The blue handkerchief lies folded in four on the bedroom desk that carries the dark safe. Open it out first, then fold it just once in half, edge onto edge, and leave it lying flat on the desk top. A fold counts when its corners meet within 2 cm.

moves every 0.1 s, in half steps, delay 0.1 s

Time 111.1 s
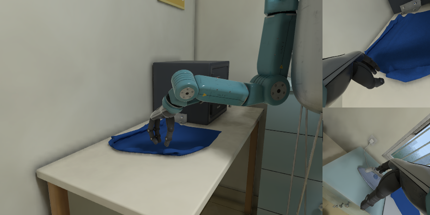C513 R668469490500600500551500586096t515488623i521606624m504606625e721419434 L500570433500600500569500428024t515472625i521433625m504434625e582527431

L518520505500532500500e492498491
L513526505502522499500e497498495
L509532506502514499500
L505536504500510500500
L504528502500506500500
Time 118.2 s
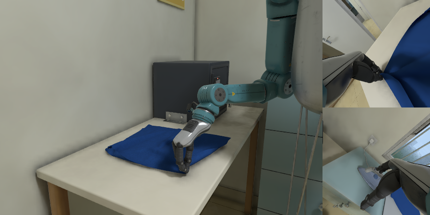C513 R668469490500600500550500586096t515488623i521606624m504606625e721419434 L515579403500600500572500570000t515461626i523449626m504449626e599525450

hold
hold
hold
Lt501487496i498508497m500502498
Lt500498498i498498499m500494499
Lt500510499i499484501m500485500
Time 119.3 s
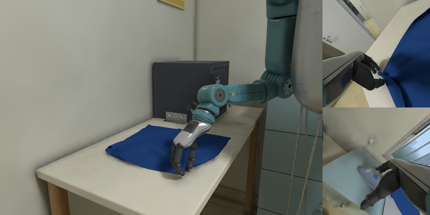C513 R668469490500600500550500586096t515488623i521606624m504606625e721419434 L515579403500600500571500570030t515476624i521430625m504431625e599525450

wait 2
L495480503
L490458507e487498513
L486448507e479496522
L482452510502502499500e475498517
L474456515502514496500
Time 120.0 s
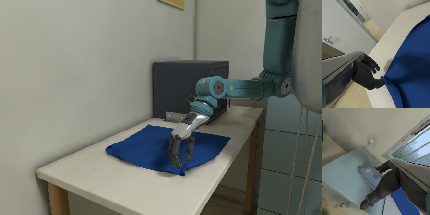C513 R668469490500600500551500586096t515488623i521606624m504606625e721419434 L514572404500600500571500570030t515476625i522430625m504431625e597525452

L466460521504526492500
L458462524505532489500
L455464526507534488500
L456466528508536490500
L456466528508536490500
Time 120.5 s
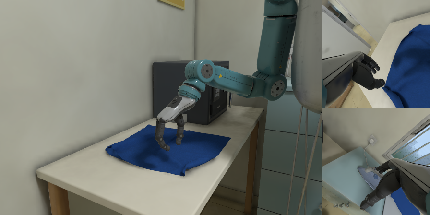C513 R668469490500600500550500586096t515488623i521606624m504606625e721419434 L505562410507600503584492553030t515476625i522430625m504431625e588527447

L458464526506536491500
L460462523506534491500
L469466519505534489500
L479470512502536489500
L487472509500536490500
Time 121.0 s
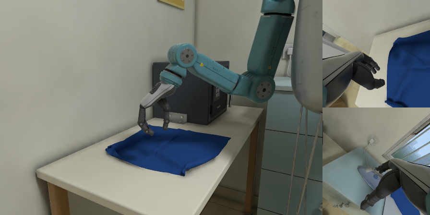C513 R668469490500600500550500586096t515488623i521606624m504606625e721419434 L495553416517598504595482524030t515476625i522430625m504431625e574526438

L487474506500536490500
L489474505500536490500
L492472506499534488500
L493472504498534489500
L493472504499536491500
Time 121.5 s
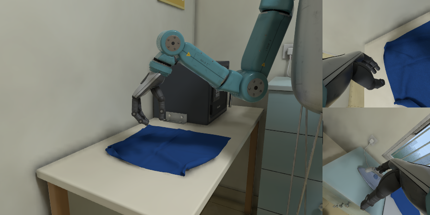C513 R668469490500600500550500586096t515488623i521606624m504606625e721419434 L492545418527596496596473493030t515476625i522430625m504431625e565524429

L493472504500536490500
L493472504500534490500e462482483
L492470506500534490500e459480486
L493472504500534490500e469478461
L497484502500522493500e484484458
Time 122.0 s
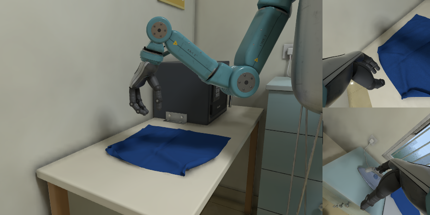C513 R668469490500600500550500586096t515488623i521606624m504606625e721419434 L491538419532594486586465464030t515476625i522430625m504431625e555520424

Le496494476
L500500500500500500500
hold
hold
L514524500506512505500t500497500i500501500m500501500
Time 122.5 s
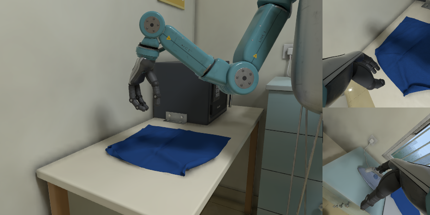C513 R668469490500600500550500586096t515488623i521606624m504606625e721419434 L491536419533593482581462456030t515476625i522430625m504431625e553518418

L528548503510526510500t501491498i499505499m500503499
L537560504513534513500t500497500i500502500m500502500
L536558502515534514500t500494499i500503500m500502500
L536560500515534514500t501489497i500507498m500504499
L537560501513534513500t500502500i500501500m500501500e559514501
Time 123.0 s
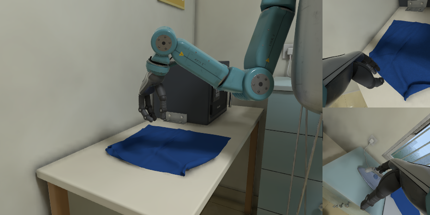C513 R668469490500600500551500586096t515488623i521606624m504606625e721419434 L496547419522596484572473436022t515470624i521433625m504433625e565523417

L536560502513534513500e550514520
L534560501513532513500t499508502i500496501e539514532
L532560500513530513500e527512537
L527558501511528512500e522508529
L521552503508522509500e513504520
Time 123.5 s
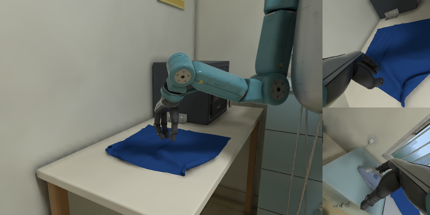C513 R668469490500600500550500586096t515488623i521606624m504606625e721419434 L505562420506599492553490416023t515472624i521434625m504434625e577526421

L517546500505516504500e508502509
L513544501506512501500e506500501
L512544499506510501500e501500504
L510544500505510504500e501500504
L508542502505510504500
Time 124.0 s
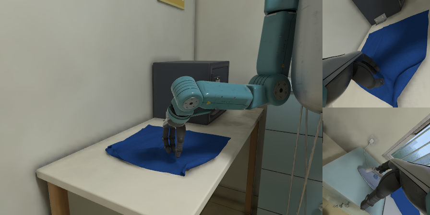C513 R668469490500600500550500586096t515488623i521606624m504606625e721419434 L509575420501600498540498408024t515473624i521434625m504434625e579527424

L507526500
hold
L500500500
hold
hold
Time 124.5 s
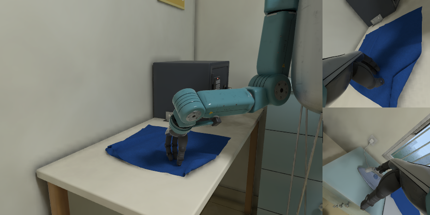C513 R668469490500600500551500586096t515488623i521606624m504606625e721419434 L510581420500600500536500407024t515473624i521434625m504434625e580527424

L500500500
hold
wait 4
L513500494500516500500e494500499
L525500490500530500500e492500496
L531500489500536500500e495498489
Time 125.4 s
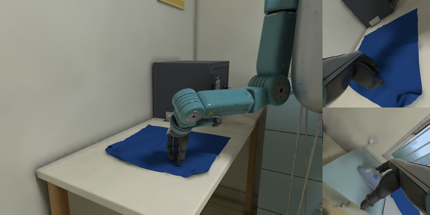C513 R668469490500600500550500586096t515488623i521606624m504606625e721419434 L512581420500600500529500404024t515473624i521434625m504434625e579527424

L533502488502536499500e495498489
L533502488502536499500e494498492
L529500490499534498500e495500496
L518500495499522498500e496498498
L506500498
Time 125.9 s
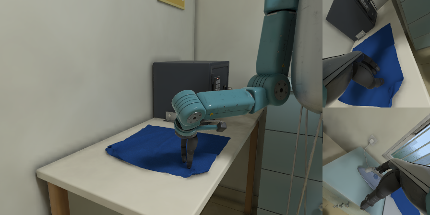C513 R668469490500600500550500586096t515488623i521606624m504606625e721419434 L520581417500600500499500400024t515473624i521434625m504434625e578526422

hold
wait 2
L500500500
L500502500
L500504500
L500506500
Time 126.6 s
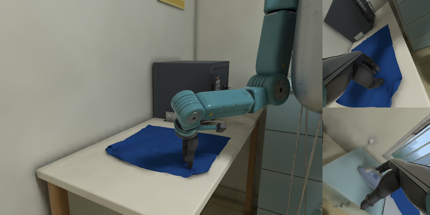C513 R668469490500600500550500586096t515488623i521606624m504606625e721419434 L520581417500600500498501400024t515473624i521434625m504434625e578526422

L500506500
hold
hold
Lm500499500
hold
Lt500501500
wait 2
L502504499t500507500i500494500m500493500
L501504497498500501500t500515500i500486500m500486500
L501504494t500523500i500479500m500479500
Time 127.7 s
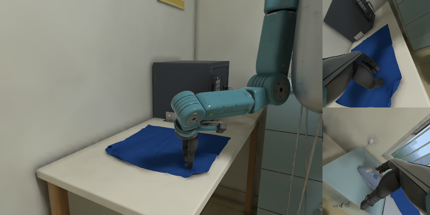C513 R668469490500600500550500586096t515488623i521606624m504606625e721419434 L520581417500600500497500400028t515474624i521431625m504430625e578526422

L500504493t500529499i500473499m500474499
L500504493t500528497i500471497m500472497
L500504493t500516499i500472495m500471496
L501504494t500510499i500489499m500473495
L501502494i500499501m500492500
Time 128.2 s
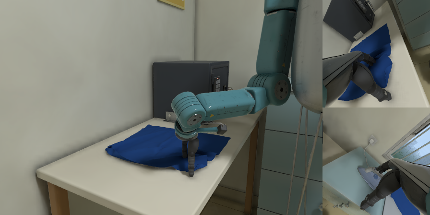C513 R668469490500600500550500586096t515488623i521606624m504606625e721419434 L520582415500600500497500400096t515510623i521390622m504390622e578526421

L500502493t500501500i500505502m500506503
L500504493m500511504
L500504493i500503501m500508503
L500506493m500508503
L500506493m500508503
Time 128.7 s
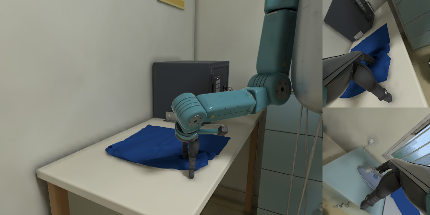C513 R668469490500600500550500586096t515488623i521606624m504606625e721419434 L520582413499600500497500400096t515512623i521394624m504388623e577526419

L500506493m500509503
L502504492496500498500t500501500m500510503
L500506490m500510503
L500506490i500499500m500510502
L502506492m500510502
